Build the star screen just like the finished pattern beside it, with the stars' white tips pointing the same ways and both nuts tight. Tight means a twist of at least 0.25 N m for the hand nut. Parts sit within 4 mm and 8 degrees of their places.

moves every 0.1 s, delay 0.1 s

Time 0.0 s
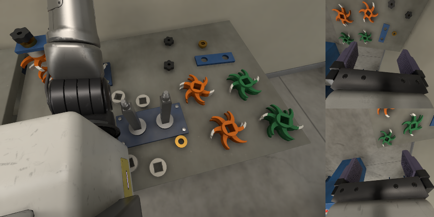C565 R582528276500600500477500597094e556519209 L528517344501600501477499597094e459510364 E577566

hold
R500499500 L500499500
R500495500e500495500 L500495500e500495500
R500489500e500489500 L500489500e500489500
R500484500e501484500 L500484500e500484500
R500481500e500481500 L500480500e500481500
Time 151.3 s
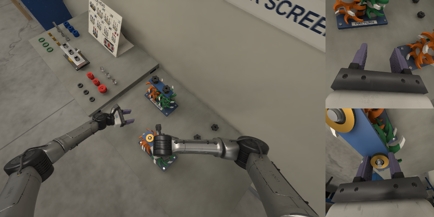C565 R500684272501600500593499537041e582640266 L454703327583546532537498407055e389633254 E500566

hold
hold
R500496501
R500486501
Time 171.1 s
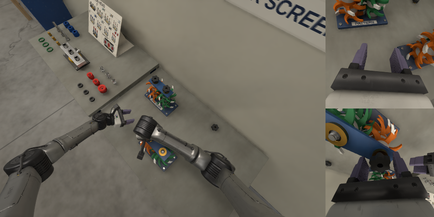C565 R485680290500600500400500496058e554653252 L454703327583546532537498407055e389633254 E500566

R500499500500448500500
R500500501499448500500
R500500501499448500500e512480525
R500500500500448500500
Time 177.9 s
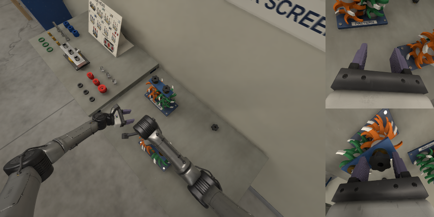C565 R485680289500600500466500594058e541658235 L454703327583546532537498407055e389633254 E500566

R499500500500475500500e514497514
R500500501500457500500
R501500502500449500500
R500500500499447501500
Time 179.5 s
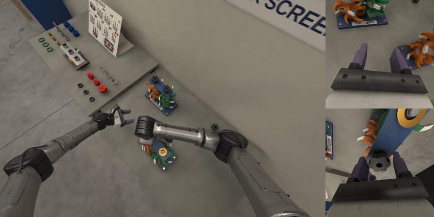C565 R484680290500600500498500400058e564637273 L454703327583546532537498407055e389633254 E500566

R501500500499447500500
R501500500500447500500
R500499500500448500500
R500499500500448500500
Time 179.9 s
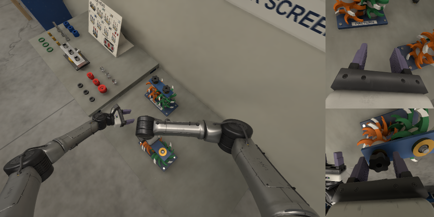C565 R484680290501600500571500430058e566628280 L454703327583546532537498407055e389633254 E500566

R500500500500448500500
R500500500499448500500
R499499500499447500500
R499499501500447500500
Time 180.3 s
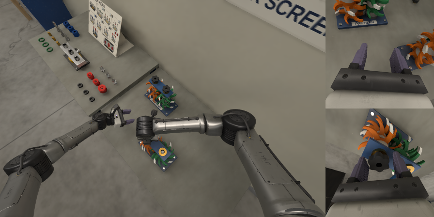C565 R484680289501600500600499502058e565620286 L454703327583546532537498407055e389633254 E500566

R500500500500448500500
R500500500500453500500
R500500500500472500500
hold
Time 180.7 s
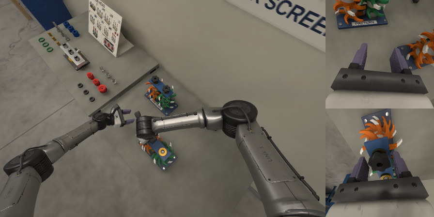C565 R484680289501600501570499571058e563612290 L454703327583546532537498407055e389633254 E500566

hold
R500500500499500500476
hold
hold
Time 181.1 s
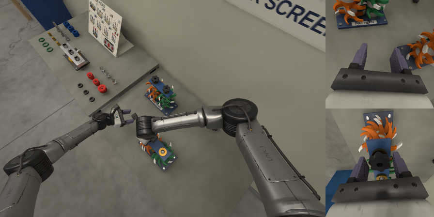C565 R484680289501600500564499577058e563612290 L454703327583546532537498407055e389633254 E500566

hold
hold
hold
hold
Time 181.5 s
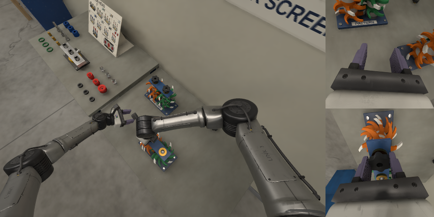C565 R484680289501600500564500577043e563612290 L454703327583546532537498407055e389633254 E500566

R500500500500514500500
R500500500500536500491
R500500500500549500500
R500500500500552500500
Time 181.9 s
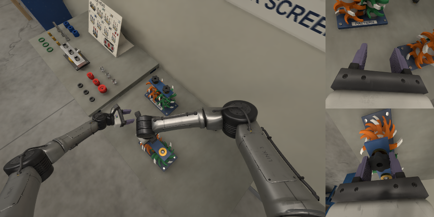C565 R484680289501600500582500558042e564614289 L454703327583546532537498407055e389633254 E500566

R500500500501553500500
R500500500501552500500
R500500500500552500500
R501500500500553500500
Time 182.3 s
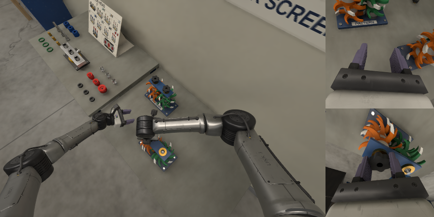C565 R484680289500600500598500482042e565622284 L454703327583546532537498407055e389633254 E500566

R501500500500553500500
R501500500500553500500
R501500500500552500500
R501500500500552500500
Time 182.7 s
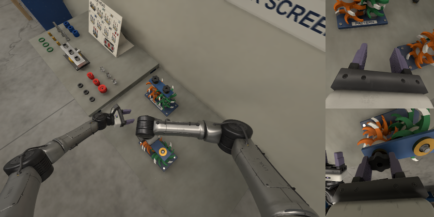C565 R484680290500600500555500416042e566631278 L454703327583546532537498407055e389633254 E500566

R501500500500553500500
R501500500500553500500
R501500500500552500500
R501500499500552500500
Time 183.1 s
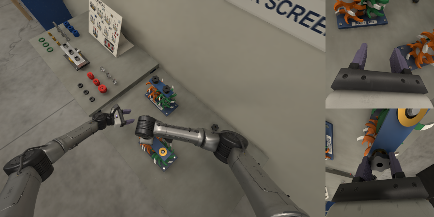C565 R484680290500600500477500403042e564639270 L454703327583546532537498407055e389633254 E500566

R501500499500553500500e492516480
R501500499500553500500
R501500499500552500500
R501500499500552500500
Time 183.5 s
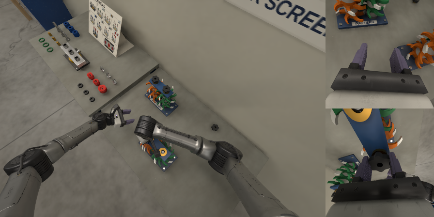C565 R485680290500600500414500449042e560647261 L454703327583546532537498407055e389633254 E500566

R501500499500553500500
R501500499500552500500
R501500499500552500500e483512475
R501500499500553500500
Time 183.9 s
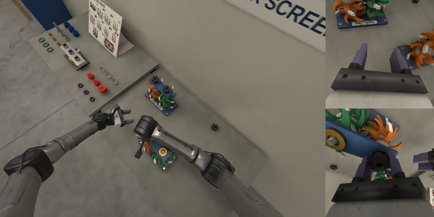C565 R485680290500600500403500526042e553654249 L454703327583546532537498407055e389633254 E500566

R501500499500553500500
R501500499500552500500
R501500499500538500500e484504482
R501500499500517500500
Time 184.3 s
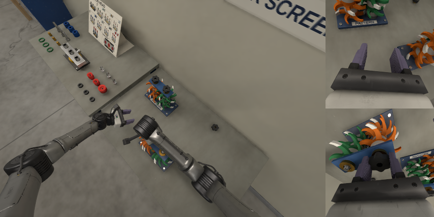C565 R485680289500600500452500588042e544658238 L454703327583546532537498407055e389633254 E500566

hold
hold
R501500499500500500500
hold
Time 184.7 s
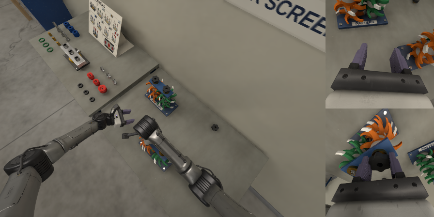C565 R485680289500600500466500594042e542658236 L454703327583546532537498407055e389633254 E500566

hold
hold
R501500499500499500516
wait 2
R500500500
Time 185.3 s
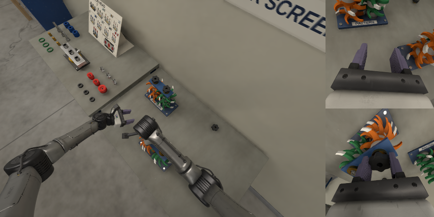C565 R485680289500600500467500594046e542658236 L454703327583546532537498407055e389633254 E500566

hold
hold
R499499500500497500500
R499499500500479500500
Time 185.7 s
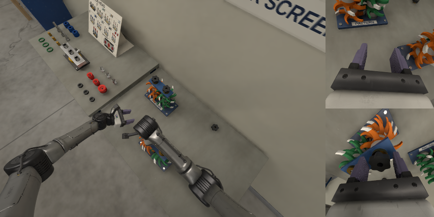C565 R485680289500600500466500594058e542658236 L454703327583546532537498407055e389633254 E500566

R500500500500459501500
R501500500500449500500
R500500500500447500500e523490529
R499500500499448500500
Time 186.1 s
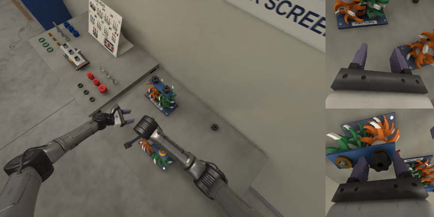C565 R486680289500600501424500565058e548657243 L454703327583546532537498407055e389633254 E500566

R500500501499448500500
R500500500500448500500
R501500500500448500500
R500500500499448500500
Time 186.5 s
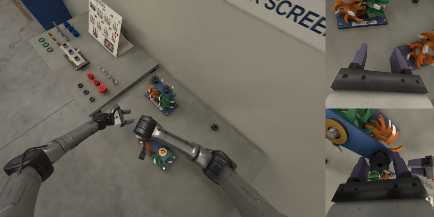C565 R485680290500600500401500490058e557651255 L454703327583546532537498407055e389633254 E500566

R500500500499448500500
R500500500500448501500e512481525
R500499500500448501500
R500499501500448500500
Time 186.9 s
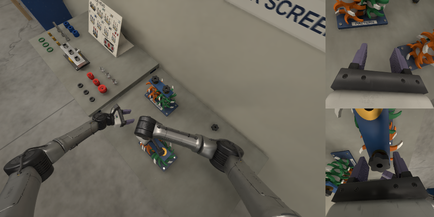C565 R485680290500600500438500421058e562644266 L454703327583546532537498407055e389633254 E500566

R499500500500448500500
R500500500499447500500
R501500500499448500500
R501500500500448500500
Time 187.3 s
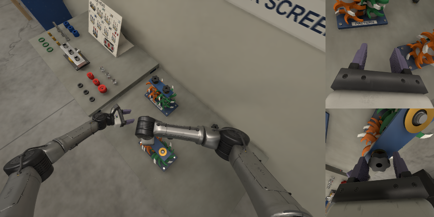C565 R484680290500600500514500401058e565635275 L454703327583546532537498407055e389633254 E500566

R500500500500447500500
R500499500500448500500
R500499500500448500500
R500500500500448500500
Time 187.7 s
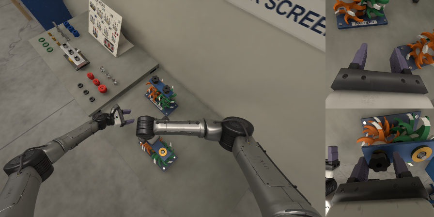C565 R484680290500600500581500442058e566626281 L454703327583546532537498407055e389633254 E500566

R499500501500448500500
R499499501500448500500
R500499500500447500500
R500500500500447500500
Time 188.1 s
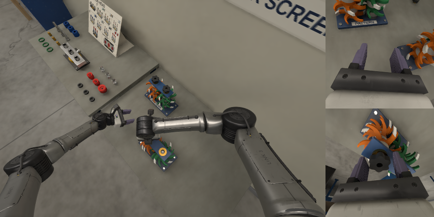C565 R484680289501600500598499518058e565618287 L454703327583546532537498407055e389633254 E500566

R500500500500450500500
R500500500499468500500
hold
R500500500500498500500
